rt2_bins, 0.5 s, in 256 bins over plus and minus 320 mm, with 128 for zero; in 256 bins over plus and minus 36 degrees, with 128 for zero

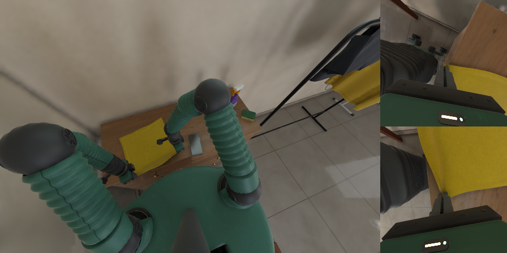R 358 -38 37, -9 -2 -100, 98 20 -9, 4. L 296 247 37, -9 -2 -100, 97 20 -9, 4. Base. Head -20 62. Camera 93 -20 826, 45 -16 -88, -34 -94 0

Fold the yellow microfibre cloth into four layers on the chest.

0 137 130 149 126 127 129 249 137 130 149 128 128 128 252 128 128 128 128 128
